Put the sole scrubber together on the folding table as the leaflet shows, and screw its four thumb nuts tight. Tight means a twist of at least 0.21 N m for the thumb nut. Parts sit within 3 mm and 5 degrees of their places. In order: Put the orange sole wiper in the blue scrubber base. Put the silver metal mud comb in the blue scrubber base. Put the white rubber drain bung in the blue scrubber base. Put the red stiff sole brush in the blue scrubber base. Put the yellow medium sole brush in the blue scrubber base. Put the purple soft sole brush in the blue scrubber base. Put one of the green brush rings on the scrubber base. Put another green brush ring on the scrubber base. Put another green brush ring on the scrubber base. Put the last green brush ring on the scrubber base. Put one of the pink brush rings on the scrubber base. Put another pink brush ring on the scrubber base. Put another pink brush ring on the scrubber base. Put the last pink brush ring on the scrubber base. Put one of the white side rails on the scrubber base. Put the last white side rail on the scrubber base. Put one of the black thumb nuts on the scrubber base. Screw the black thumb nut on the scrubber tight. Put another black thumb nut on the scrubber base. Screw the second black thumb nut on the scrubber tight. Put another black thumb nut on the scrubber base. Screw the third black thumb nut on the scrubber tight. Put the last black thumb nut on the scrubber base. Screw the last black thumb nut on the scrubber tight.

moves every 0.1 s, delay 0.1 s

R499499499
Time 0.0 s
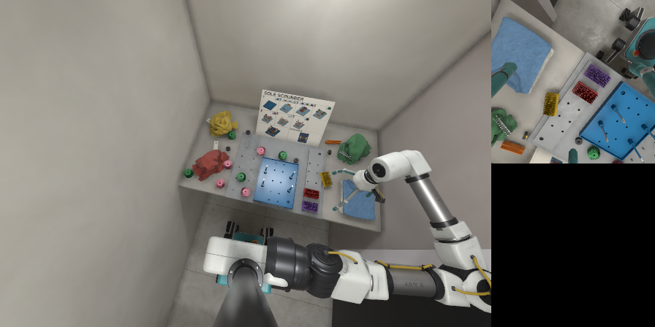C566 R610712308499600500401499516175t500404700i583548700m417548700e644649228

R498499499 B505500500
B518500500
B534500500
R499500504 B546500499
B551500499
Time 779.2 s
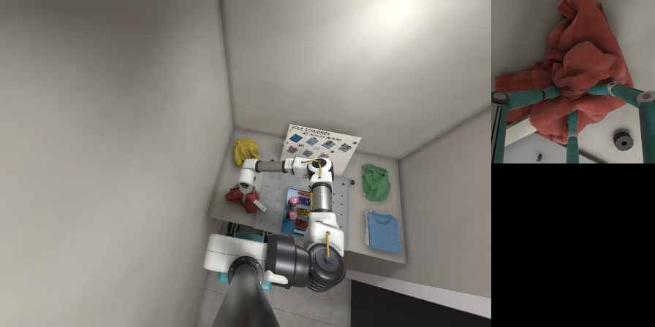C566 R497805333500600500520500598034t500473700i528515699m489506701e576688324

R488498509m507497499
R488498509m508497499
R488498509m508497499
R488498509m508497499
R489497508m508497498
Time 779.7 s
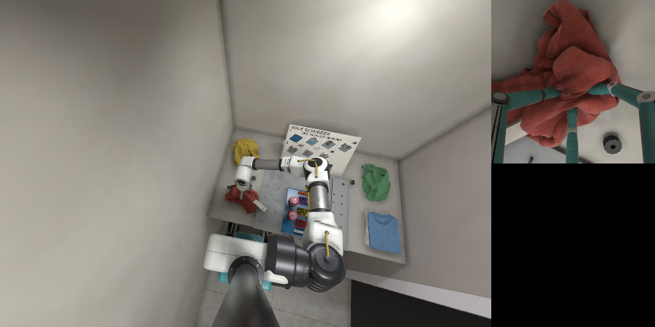C566 R494804336500600500520500598031t500473700i528515699m493502701e573688325

R489497507t500514496i484492496m519491491
R490497506t500530489i465481487m536482478
R491498505t500542482i451473476m550474464
R492498504t500538483m549475465
Rt500536485i464482481
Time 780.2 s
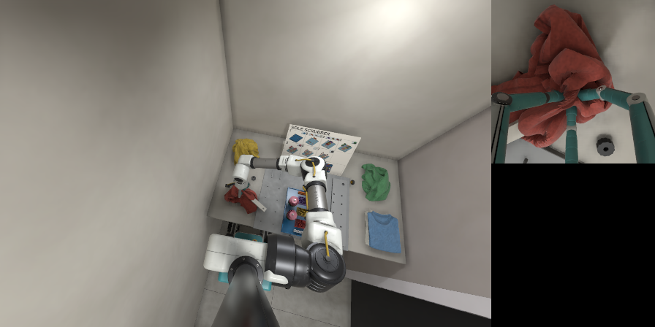C566 R492804338500600500520500598009t500483696i512504695m498498698e570689325

Rm549475466
hold
hold
hold
hold
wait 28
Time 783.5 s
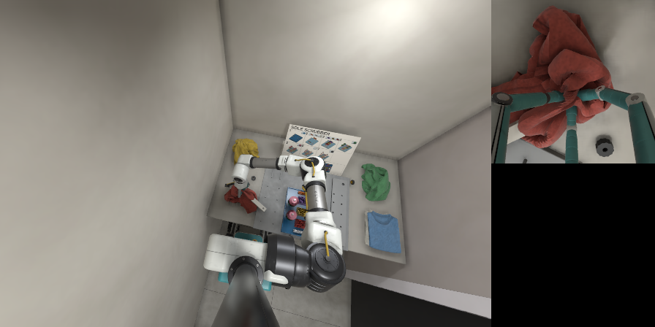C566 R491804339500600500520500598008t500483696i511503695m498498698e569689326

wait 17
R494497503
R493497504
R492497505
R492498505
R492498505
hold
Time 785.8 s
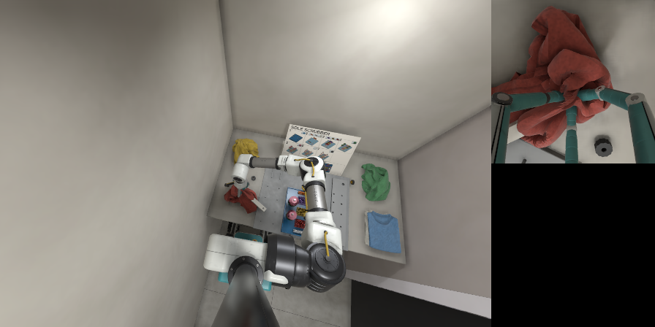C566 R491804339500600500520500598008t500483696i511503695m498498698e568689326

hold
Rt500536485i465483481
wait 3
R492497504
R491498505
R490498506
R490497506
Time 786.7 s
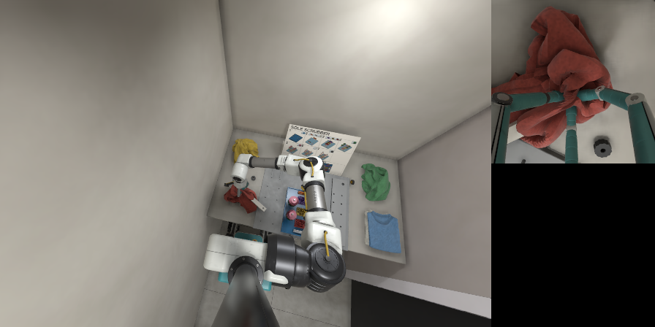C566 R490804340501600500520500598008t500483696i511503695m498498699e567689326

R491497506
hold
hold
hold
hold
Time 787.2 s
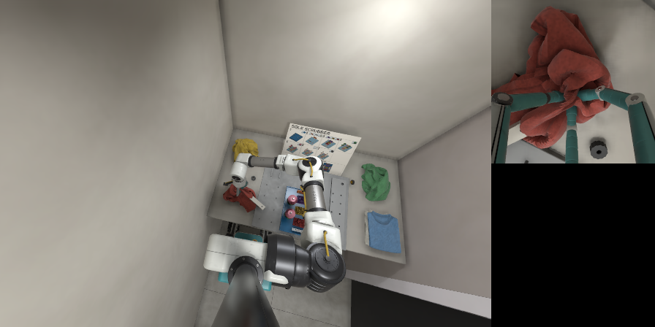C566 R489804341500600500520500598008t500483696i511503695m498498699e566689326

hold
R495498502
R494498503
R493498504
hold
R493497503
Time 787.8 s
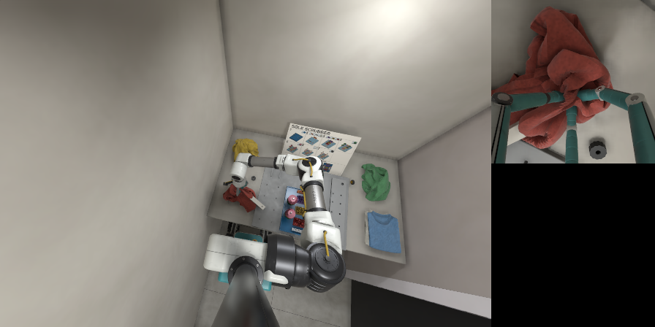C566 R489804341500600500520500598008t500483696i511503695m498498699e566689326

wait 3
R493498504
R492498505
R491498505
R491497505
R491497505
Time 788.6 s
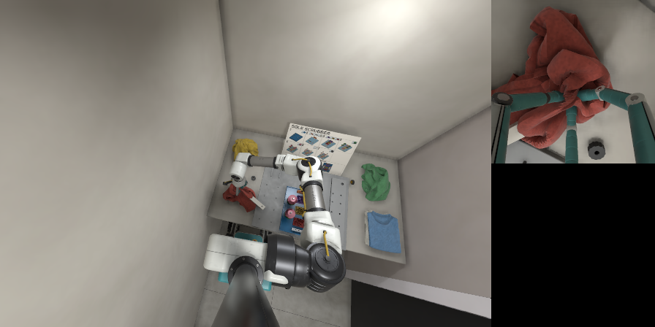C566 R488804342501600500520500598008t500483697i511503695m498498699e565689326

hold
hold
hold
hold
hold
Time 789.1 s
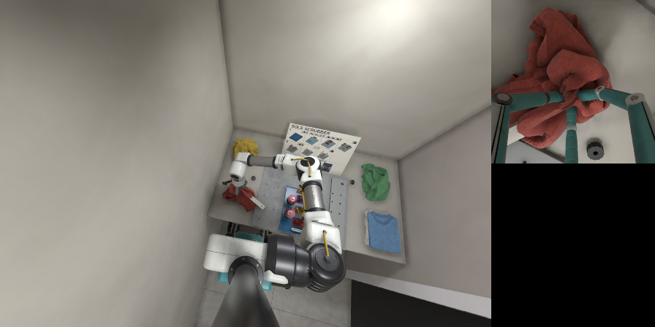C566 R487804342501600500520500598008t500483696i511503695m498498699e564689326

hold
Ri464483481
hold
hold
Rm549474465
hold
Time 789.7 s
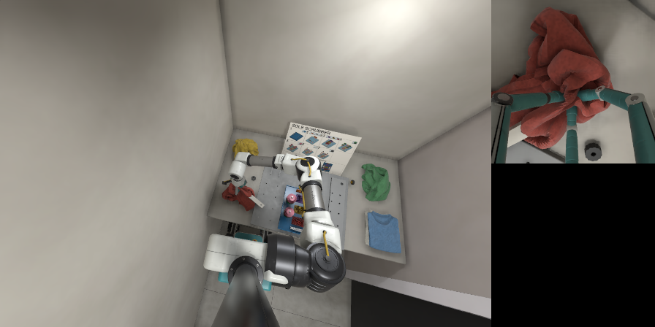C566 R487804342500600500520500598007t500484696i511503695m498499699e565689326

hold
hold
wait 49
R499496500
R503494499
R508491497
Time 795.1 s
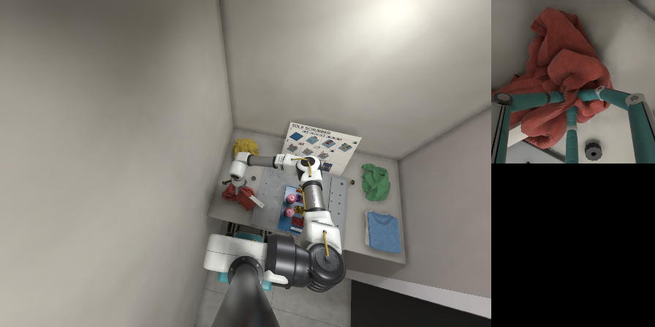C566 R488803342500600500520500598007t500484696i511504695m498499699e565689326

R510488495
R511484493i464482480
R511480493
R510477492m549473465
R509476491
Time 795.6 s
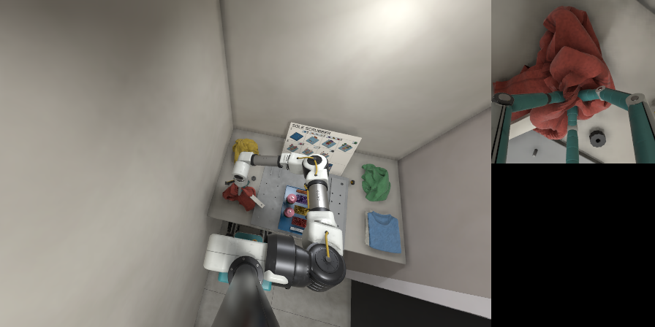C566 R492798340500600501520499598006t500485696i511504695m499500699e571686326

R509477490e515482502
R510478489
R511479489
R512480489
R512481489
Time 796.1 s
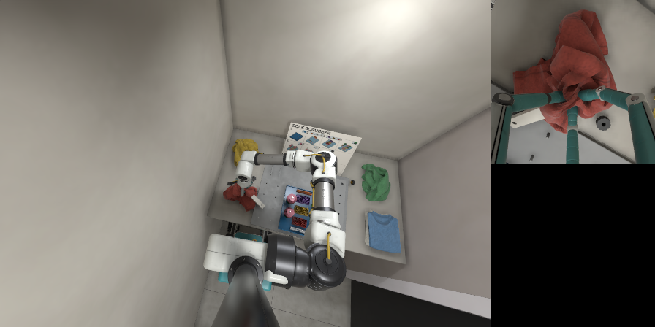C566 R497790336499600501520499598006t500485696i511504695m499500699e577679326

R511483489
R509486490
R508488491
R506490493
R505493494
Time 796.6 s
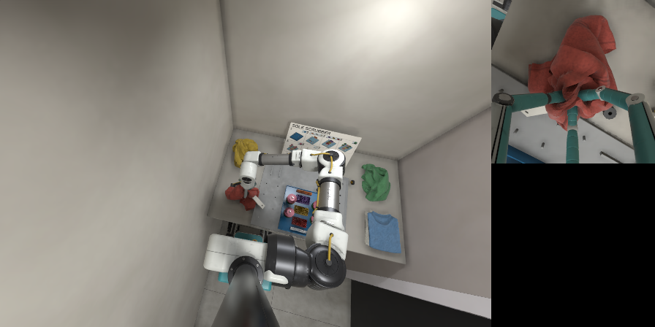C566 R501783332499600501520499598006t500485696i511504695m499500699e584674326

hold
hold
hold
hold
hold
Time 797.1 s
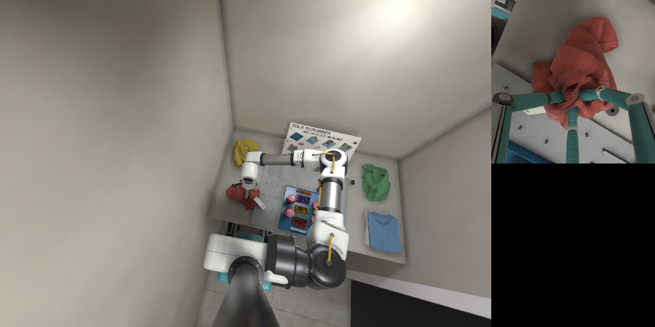C566 R502783332500600500520500598006t500485696i511504695m499500699e585674325

hold
R497501501
R495504503
R492508505
R489511507
R487514509
R486516510
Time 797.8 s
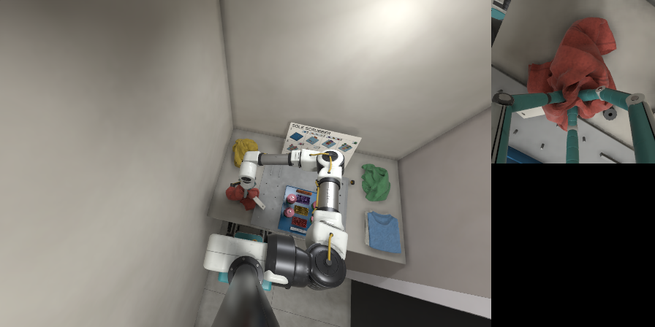C566 R499786334500600500520500598006t500485696i511504695m499500699e581676326

R485518510
R485520509
R486520509501500500500
R487521509
R489520508
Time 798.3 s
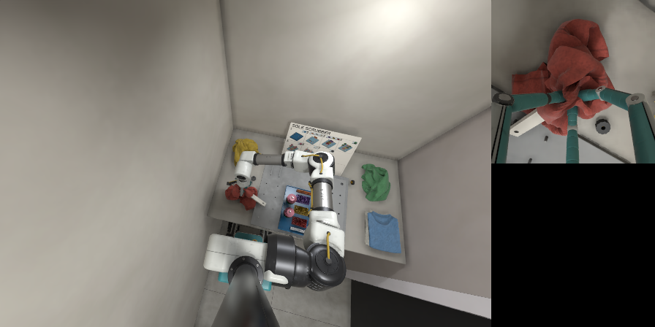C566 R495793338500600500520500598006t500485696i511504695m499500699e576681327

R491518507
R493516505
R494513504
R496510503
R497508501
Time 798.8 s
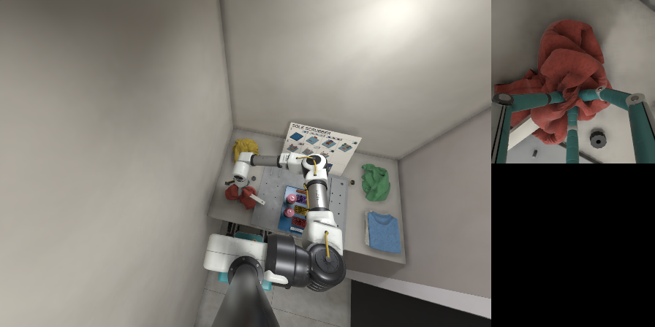C566 R492801341500600501520499598006t500485696i511504695m499500699e570686326

R497505500
hold
hold
hold
hold
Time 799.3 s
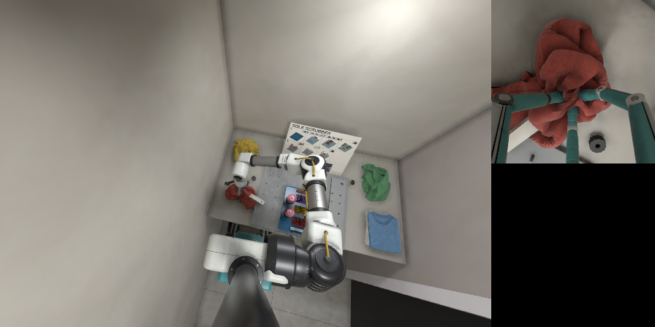C566 R491802341500600501520499598006t500485696i511504695m499500699e569687326

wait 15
Rt500530488i468484484m543476471
Rt500511496i487495495m516492489
Rt500488502i511509503m483511500
Rt500479503i520514504m471518500
Rt500476503i522515504m468519501
Rt500485502i514509502m479512501
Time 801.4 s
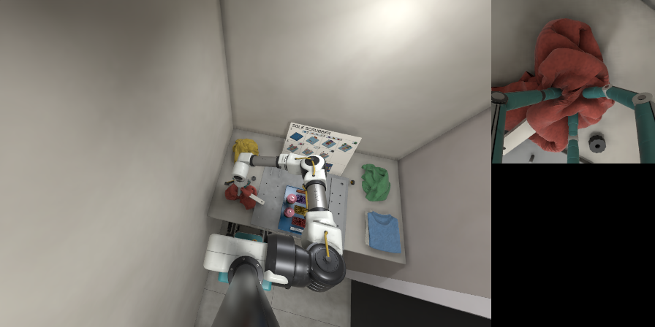C566 R491802341500600501520499598042t500470699i524514698m479512699e569687326

Rt500493501m494503500
Rt500499500i500499500m502499500
Rt500510498i489493498m512493498
Rt500520495i477486494m523487494
Rt500525494i470483491m529483491
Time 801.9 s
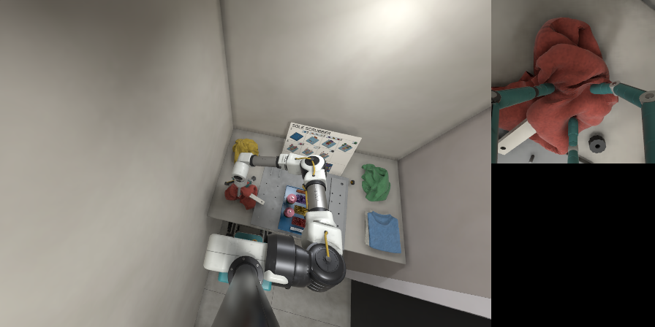C566 R491802341500600501520499598041t500471698i522513697m478513697e570687326

Rt500515497i483490496m517490496
Rt500506501i495497501m505497501
Rt500501502i501501503m500501503
Rt500500502i502502502m498501502
Ri502502502m498501502
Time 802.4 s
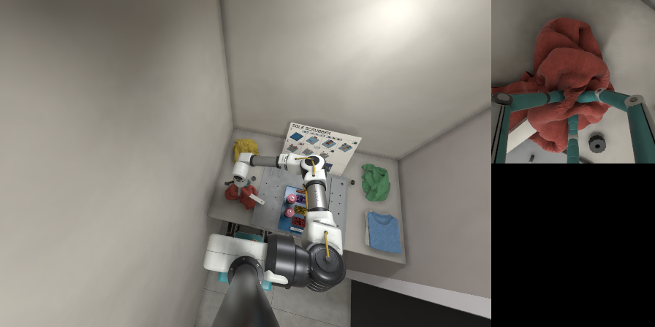C566 R491802341500600501520499598014t500483697i510505696m489506696e570687326

Rt500500502i503502502m498501502
Rt500500501m498501502
Ri502501501
Ri501500501
hold
R499498499t500500501i501500501m499500501
R499493499
